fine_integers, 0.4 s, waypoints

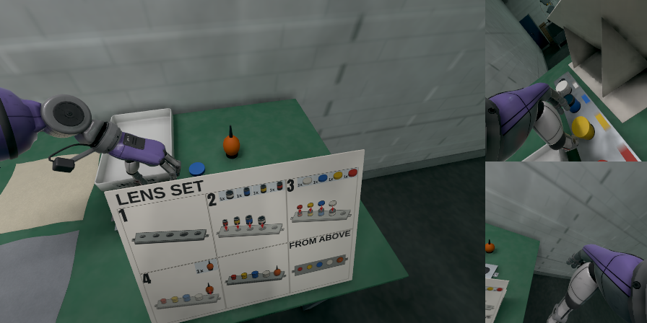R 411 -258 494, 0 0 -100, 100 0 0, 96, tips 15 -12 123, 21 106 124, 4 106 125, -13 107 122. L 400 283 101, 0 0 -100, -38 92 0, 52, tips 15 -13 124, 24 -80 125, 6 -80 125, -10 -40 66. Base. Head 12 50. Camera 139 16 540, 63 13 -77, 21 -98 0
41090,-25759,49407,22191,22196,-21,9600,1495,-1198,12308,2111,10566,12424,395,10619,12530,-1254,10669,12162,39986,28260,10083,-6130,30811,-8,5189,1510,-1322,12419,2370,-7987,12519,590,-8036,12498,-991,-4033,6601,0,0,0,2091,8737

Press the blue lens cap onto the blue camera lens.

41131,-25778,49395,22193,22197,-19,9600,1493,-1193,12310,2112,10562,12425,393,10616,12531,-1255,10657,12167,47296,26040,9024,-12479,28827,-1,6591,1513,-601,12416,2371,-8697,12516,676,-8735,12497,-989,-3982,6549,-14,19,-1,2086,8732
